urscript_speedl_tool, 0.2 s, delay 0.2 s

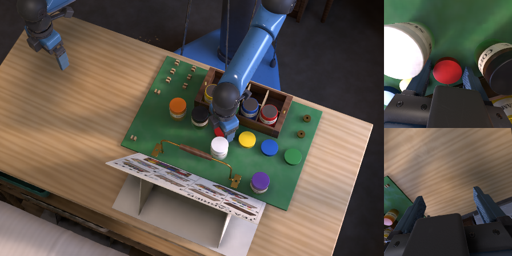R -412 1381 896, 0 100 0, -76 0 65, 94. L 92 1592 752, 0 100 0, -50 0 87, 63. Base. Camera 1614, 0 90 43, 100 0 0

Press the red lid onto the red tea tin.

speedl(in_tool([0.000, 0.000, 0.000, 0.00, 0.00, 0.00]), a=5) # right
rq_move(0) # right
speedl(in_tool([-0.003, -0.004, 0.002, 0.00, 0.00, 0.00]), a=5) # left
rq_move(141) # left
set_base([0.000, 0.000, 0.00])
